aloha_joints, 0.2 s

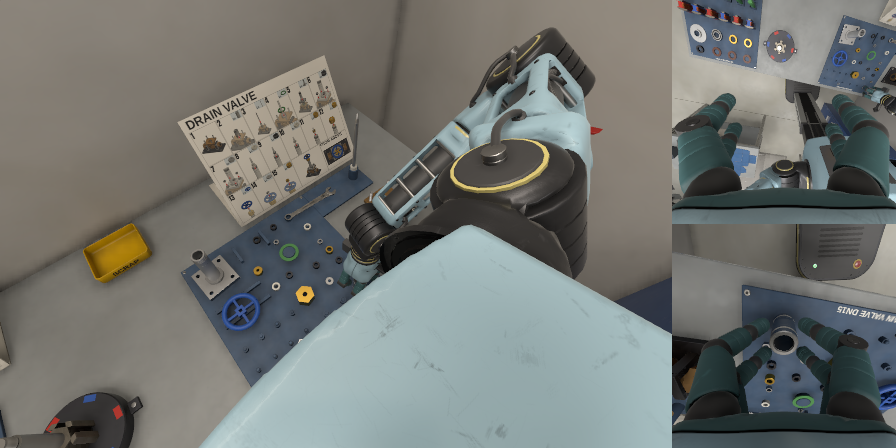R joints 57 82 -118 129 -142 51 159, 216 -306 55, 0 0 -100, 3 100 0, 28, tips 19 -22 131, 19 22 131, -19 22 131, -19 -22 131. L joints 157 42 -120 86 -45 113 -50, 394 240 641, 0 0 -100, 0 -100 0, 100, tips 19 58 131, 19 -58 131, -19 -58 131, -19 58 131. Torso joints 899. Base. Head -52 58. Camera 95 -55 726, 33 -42 -85, -79 -61 0
[2.738, 0.730, -2.097, 1.494, -0.777, 1.966, -0.874, 0.89, 0.019, 0.058, 0.131, 0.019, -0.058, 0.131, -0.019, -0.058, 0.131, -0.019, 0.058, 0.131, 0.995, 1.439, -2.066, 2.258, -2.471, 0.888, 2.776, 0.25, 0.019, -0.022, 0.131, 0.019, 0.022, 0.131, -0.019, 0.022, 0.131, -0.019, -0.022, 0.131, 0.899, 0.000, 0.000, 0.000, -0.910, 1.010]

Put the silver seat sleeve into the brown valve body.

[2.738, 0.730, -2.097, 1.494, -0.777, 1.966, -0.874, 0.89, 0.019, 0.058, 0.131, 0.019, -0.058, 0.131, -0.019, -0.058, 0.131, -0.019, 0.058, 0.131, 0.997, 1.435, -2.064, 2.254, -2.466, 0.888, 2.775, 0.25, 0.019, -0.022, 0.131, 0.019, 0.023, 0.131, -0.019, 0.023, 0.131, -0.019, -0.023, 0.131, 0.899, 0.000, 0.000, 0.000, -0.910, 1.010]
